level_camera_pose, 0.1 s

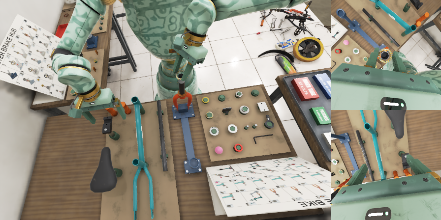R -279 493 217, 3 97 -26, -99 0 -11, 110. L -2 452 364, -36 89 -28, -62 0 79, 39. Base. Camera 787, -11 90 43, 99 13 0
R430623304503597474401500489110 L499613341464589472438500579039 B500500500

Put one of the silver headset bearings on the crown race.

L499615341464589472438500579029
